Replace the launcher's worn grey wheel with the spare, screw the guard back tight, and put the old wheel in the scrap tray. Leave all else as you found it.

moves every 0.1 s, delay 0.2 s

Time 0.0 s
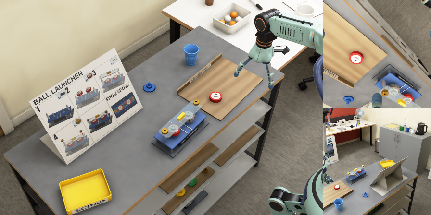C548 R590783544500600501451501413142t500418647i571541647m429541647e634700472

hold
B502502500
B507506500
B514513500
B520519500
B526524501
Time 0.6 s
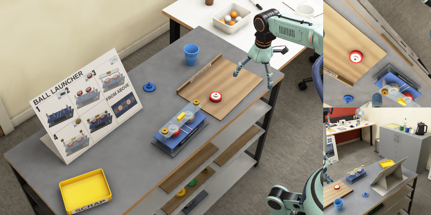C548 R588783543500600501451501413142t500418647i571541647m429541647e633700472

B531529501
B535532501
B538535500
B538535500
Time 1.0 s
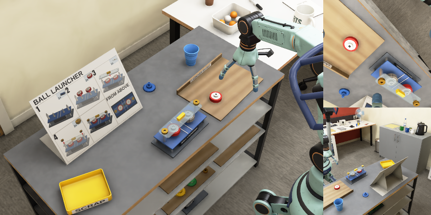C548 R572783539500600501451501413142t500418647i571541647m429541647e619700468

B537534501
B535533501
B533530501
B528526500
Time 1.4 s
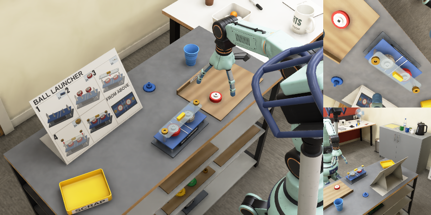C548 R550783534500600501451501413142t500418647i571541647m429541647e597700463

B523521500
B517516500
B510510501
hold
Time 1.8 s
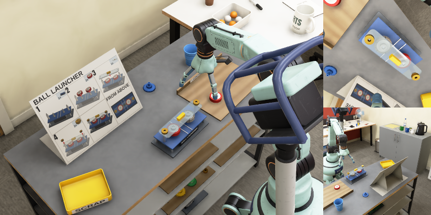C548 R534783530500600501451501413142t500418647i571541647m429541647e580700459

hold
hold
hold
hold
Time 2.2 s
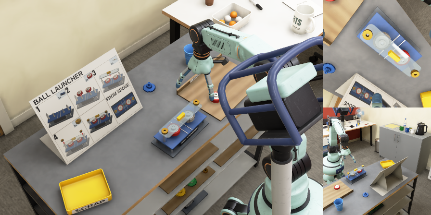C548 R532783529500600501451501413142t500418647i571541647m429541647e577700458

hold
hold
R499500503500503500500t500507500i494497500m506497500
R499500506500508500500t500512500i490494500m510494500
R499501508500514500500t500511500i490494500m510494500
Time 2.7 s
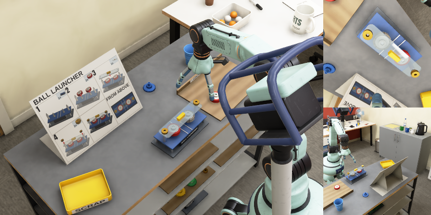C548 R532783529500600501451501413142t500419647i570541647m430541647e577700458

R499502508500521500500t500509499i491495499m509495499
R499504506500529500500t500506500i491495500m509495500
R499505505500536500500t500505500i490495500m510495500
R499506505500540500500t500505500i490494500m510494500
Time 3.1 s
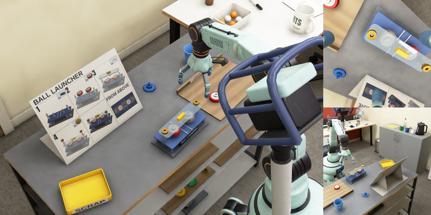C548 R531784532500600501430500428117t500433647i557533647m443533647e575701461

R499507504500542500500t500507500i490494500m510494500
R499507503500543500500t500508500i490494500m510494500
R499507502500543500500t500508500i490494500m510494500
R500507502500544500500t500508500i490494500m510494500
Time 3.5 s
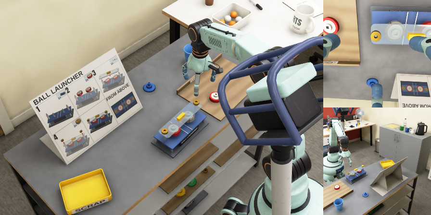C548 R531786534500600500402500481093t500441647i545526647m455526647e574702463

R500508502500544500500t500509500i490494500m510494500
R500508502500544500500t500509500i489494500m511494500
R500508502500544500500t500511500i495497500m505497500
R500507501500544500500t500512500i495497500m505497500
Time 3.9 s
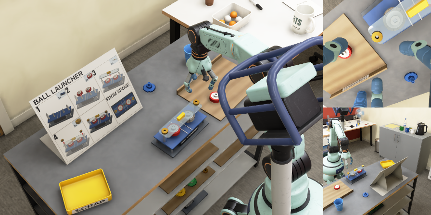C548 R531790535500600500411500545068t500451647i533519647m467519647e573703464

R500507501500543500500t500512500
R500507501500543500500t500502500i494497499m506497499
R500508501500544500500t500506498i489494496m511494496
R500508501501543500500t500504499i497498499m503498499
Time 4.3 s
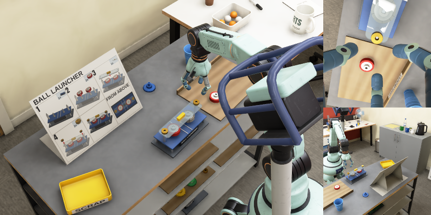C548 R531793536500600500457500590049t500466647i527516647m473516647e573703465

R500508500500543500500t500510497i493496497m507496497
R500507500500543500500t500501501i506504502m494504502
R500507501500544500500
R499508501500542500500i507504502m493504502
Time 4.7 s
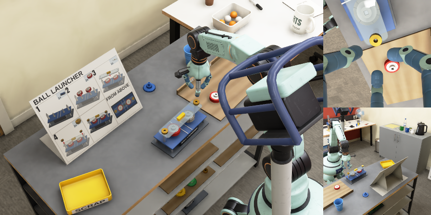C548 R531796536500600501512499599035t500471645i520512645m480512645e572704466

R500508500500539500500
R500508500500533500500
R500507500500526500500
R500508500500517500500
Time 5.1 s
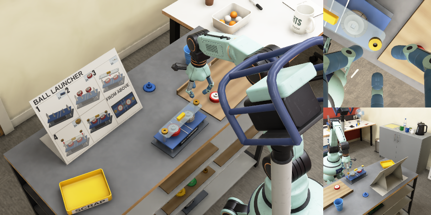C548 R531799536500600500568500574045t500470647i526516646m474515646e571704467

R500507500500510500500
R500504500
R500501500501501500500
hold
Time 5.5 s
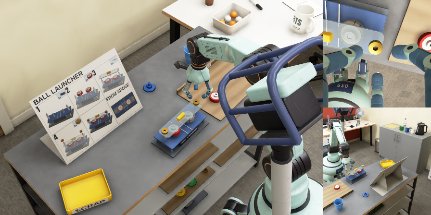C548 R531803536500600500586500552046t500469647i527516646m473516646e571705468

R500500500500500500500
R500502500
R500509499
R500517498499500500500
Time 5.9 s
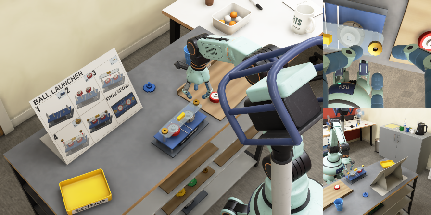C548 R530803536500600501586500551046t500469647i527516646m473516646e571705468

R500521498
R501519499
R501516499
R500511499t500506500i495497500m505497500
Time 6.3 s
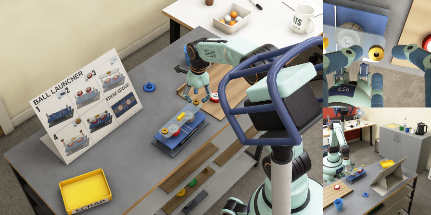C548 R531810536500600500586500551046t500469647i527516646m473516646e569706471

R499506499t500512500i490494500m510494500
Rt500512500i490494500m510494500
Rt500502499i498498499m502498499
Rt500507497i491495496m509495496
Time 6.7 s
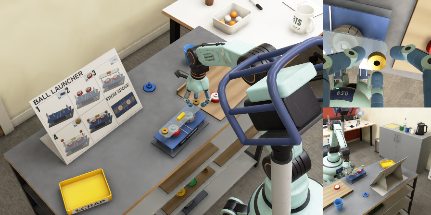C548 R531814535500600500586500551035t500475647i523513647m477513647e568707472

Rt500512494i485491492m515491492
Rt500516493i481489490m519489490
R500499500500495500500
R500499500500475500500
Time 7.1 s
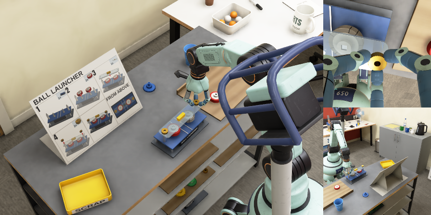C548 R531814535500600500586500551021t500482645i516509645m484509645e568707472

R500499500500453500500
R500499500500443501500
R500499500500440501500
R501499500500440500500
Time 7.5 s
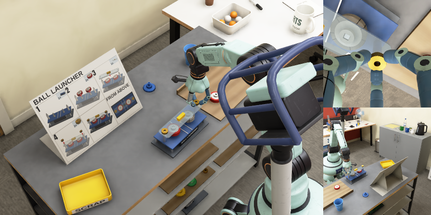C548 R530814535500600500554500584020t500482645i515510645m484509645e568707472

R500500500500441500500
R500500500500441501500
R500499500500440501500
R500499500500439500500
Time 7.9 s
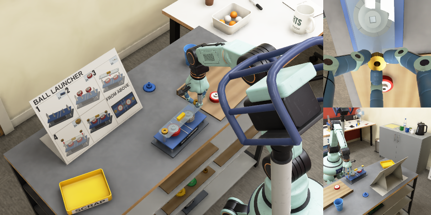C548 R531814535500600500468500595020t500482646i515510645m483508645e568707472

R500500500500441500500i484488490m519492490
R500500500500441500500
R500499500500440501500
R500499500500439501500
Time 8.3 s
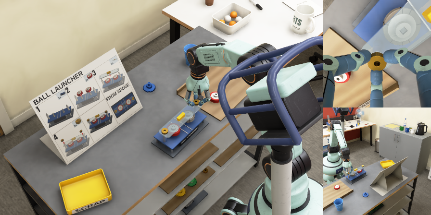C548 R531814535500600500406500535020t500482646i516509645m484509645e568707472

R500500500500439500500
R500500500500440500500
R500499500500440500500
R500499500500441501500
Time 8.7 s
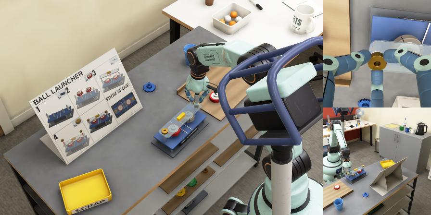C548 R531814535500600500415500447020t500482646i516509645m484509645e568707472

R500499500500440501500
R500500500500441500500
R500500500500444500500t500511495i487492493m514493493
R500499500500464500500t500504499i495497498m505497498
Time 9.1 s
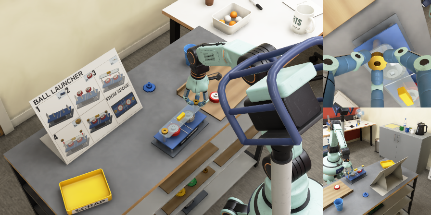C548 R531814535500600500498500400020t500482646i516509645m484509645e568707472

R500499500500486500500t500499500i501500500m499501500
Rt500497500i503501500m498502500
Rt500496500i503501500m497502500
hold
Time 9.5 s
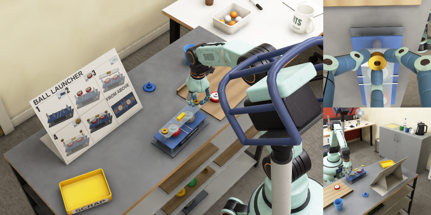C548 R531814535500600500530500405024t500480646i517510646m482510646e568707472

Rt500498500i502501500
R500500500500504500500t500498500i502501500m498501500
R500500500500525500500i502502500
R500501500500547500500m498501501
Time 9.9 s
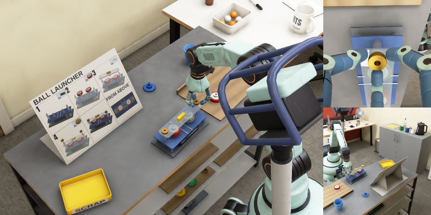C548 R531814535500600500528500404031t500477646i520511646m480512646e568707472

R500500500500558500500t500499501i501501501
R500500500500559499500
R500500500500559499500t500499500
R500500500500560500500
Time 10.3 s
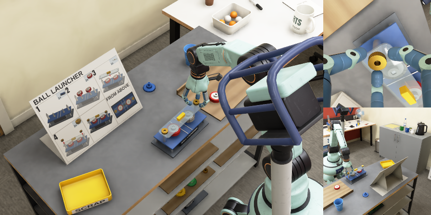C548 R531814535500600500452500412035t500475647i522513647m478513647e568707472

R500500500500559500500
R500500500500561499500
R500500500500560499500
R500500500500560500500
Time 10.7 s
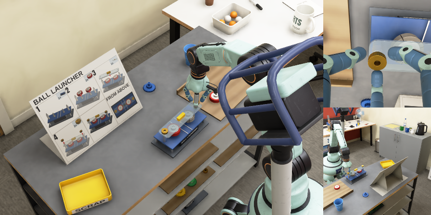C548 R531814535500600500404500471035t500474646i522513647m478513647e568707472

R500500500500559500500
R500500500500560500500
R500500500500561499500
R500500500500560499500
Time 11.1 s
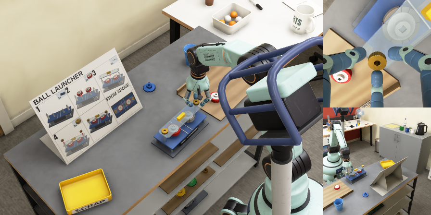C548 R531814535500600500418500557035t500474646i522513647m478513647e568707472

R500500500500559500500
R500500500500559500500
R501500500500559500500
R500500500500560500500
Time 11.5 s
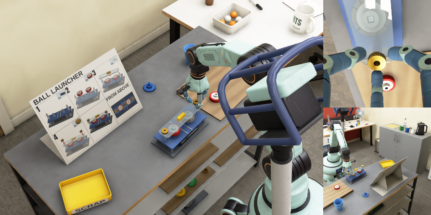C548 R531814535500600500504500600035t500474646i522513647m478513647e568707472

R500500500500560500500
R500500500500560499500
R500500500500559499500
R500500500500559500500t500505500i495497500m505497500
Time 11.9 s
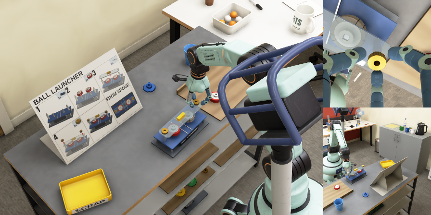C548 R531814535500600500581500559035t500474646i522513647m478513647e568707472

R500500500500560500500
R500500500500556499500t500505500i495497500m505497500
R500500500500536499500t500505500i496498500m504498500
Rt500503499i495497498m505497498
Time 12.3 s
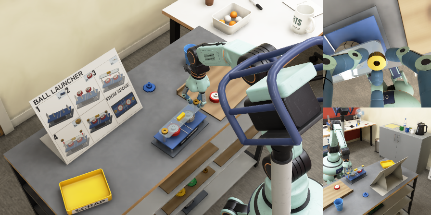C548 R531814535500600500597500476025t500479646i518510647m482510647e568707472

Rt500509496i487493493m513492493
R500500500500495500500t500515492i480489488m519488488
R500500500500475500500t500515492i480489488m519488488
R500500500500453501500
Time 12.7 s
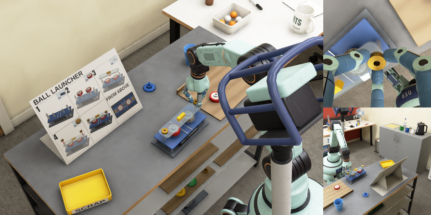C548 R531814535500600500594500467021t500481646i516509646m484510646e568707472

R500499500500443501500t500514493i482489489
R500499500500440501500
R500499500500440500500
R500499500500440500500
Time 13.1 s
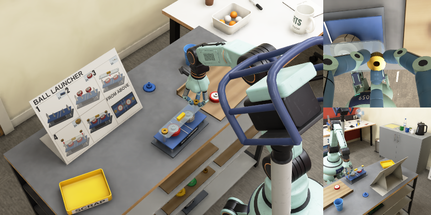C548 R531814536500600500590500544020t500481646i515509646m484508646e568707472

R500499500500440501500
R501499500500441501500
R501499500500441501500
R501499500500440500500i483488489m520491489
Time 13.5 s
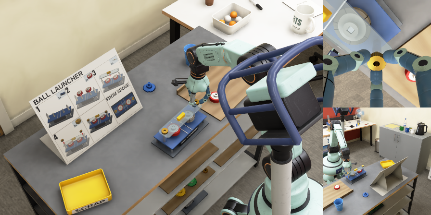C548 R531814536500600500522500598020t500481646i515509646m484508646e568707472

R501499500500441500500
R501499500500440500500
R501499500500440501500
R500499500500440501500
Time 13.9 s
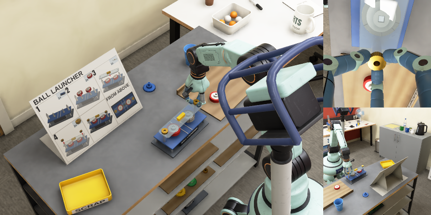C548 R531814536500600500447500585020t500481646i516509646m485509646e568707472

R500499500500441500500
R501499500500441500500i481489489m518489489
R501499500500440500500
R501499500500440500500
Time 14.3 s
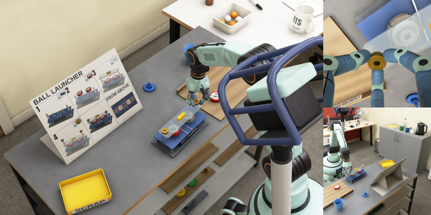C548 R531814535500600500400500501020t500481646i516509646m485509646e568707472

R501499500500441500500
R500499500500442501500
R500499501500441501500
R501499501500440500500
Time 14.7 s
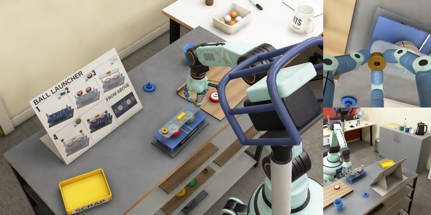C548 R531814535500600500436500423020t500481646i515509646m484509646e568707472

R500499500500441500500
R500499500500445501500t500510495i486491492m515492492
R500499501500464501500t500504499i495497498m505497498
R500499500500487500500t500499500i501501500m499501500
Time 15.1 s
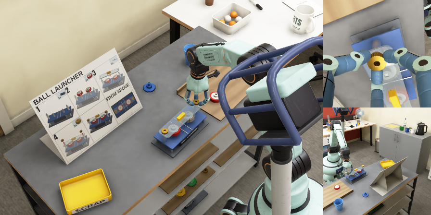C548 R531814535500600499509499400020t500482646i515509646m484509646e568707472

Rt500497500i503501500m498502500
R500500500t500496500i504502500m497502500
hold
Ri503502500m498501500
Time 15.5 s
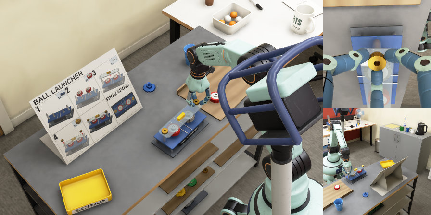C548 R531813535500600499529499404026t500479646i517511646m482511646e568707472

R500500500500504500500t500499500m498501500
R500500500500524500500t500498500i502501500
R500500500500547500500
R500500500500558499500i501500500
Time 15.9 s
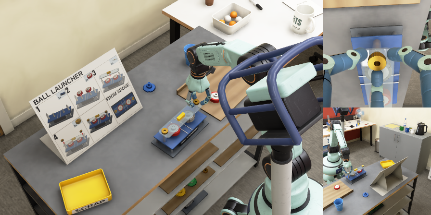C548 R531814535500600500523500403032t500476646i521513646m479512647e568707472

R500500500500559499500
R500500500500560499500
R500500500500560499500
R500500500500560500500
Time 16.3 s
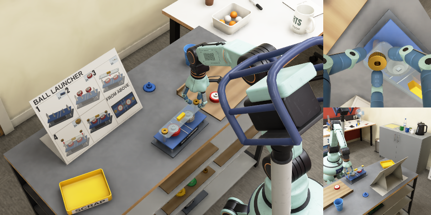C548 R531814535500600500434500425034t500475646i522513646m479512647e568707472

R500500500500559500500
R500500500500560499500
R500500500500559499500
R500500500500559500500
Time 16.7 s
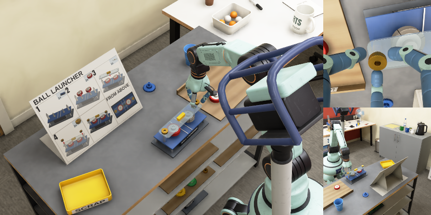C548 R531813535500600500400500506034t500475646i522513646m479512647e568707472

R500500500500559500500
R500500500500560499500
R500500500500560499500
R500500500500560500500
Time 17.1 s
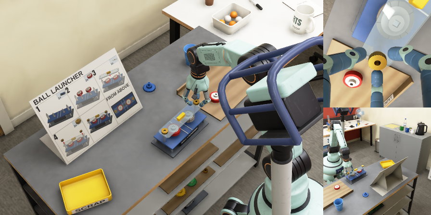C548 R531814535500600500433500574034t500475646i522513646m479512647e569707472

R500500500500559500500
R500500500500560500500
R500500500500559500500
R500500500500560499500
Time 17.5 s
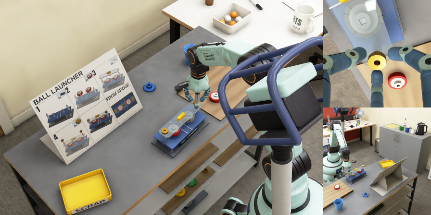C548 R531814535500600500516500599034t500475646i522513646m479512647e568707472

R500500500500559499500
R500500500500559500500
R500500500500559500500t500504500i496498500m504498500
R500500500500560499500
